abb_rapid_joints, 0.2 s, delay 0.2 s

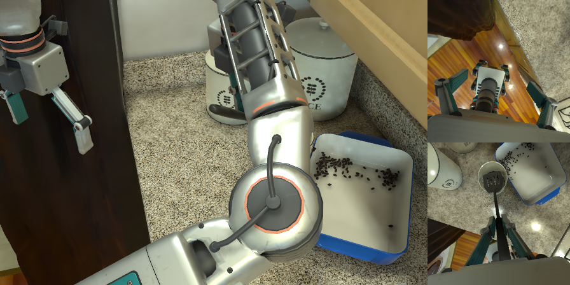R joints 123 37 -87 75 153 -139 -72, 632 -307 253, 15 -4 -99, -25 -97 0, 18. L joints 134 7 -90 90 -91 115 -133, 418 -30 233, 0 0 -100, 0 -100 0, 144. Torso joints 230. Camera 39 -581 766, 64 37 -67, 50 -86 0
T_ROB_R: MoveAbsJ [123.2,36.8,-86.9,75.4,152.9,-139.4,-72.3], vmax, fine, tool0;
T_ROB_R: g_MoveTo 17.7;
T_ROB_L: MoveAbsJ [134.3,6.7,-90.1,89.9,-90.5,115.2,-133.5], vmax, fine, tool0;
T_ROB_L: g_MoveTo 144.0;
Set_torso [229.6];

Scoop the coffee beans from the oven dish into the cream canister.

T_ROB_R: MoveAbsJ [117.7,51.3,-78.4,108.8,132.9,-127.8,-68.9], vmax, fine, tool0;
T_ROB_R: g_MoveTo 0.1;
T_ROB_L: MoveAbsJ [134.3,6.6,-90.2,89.8,-90.5,115.2,-133.5], vmax, fine, tool0;
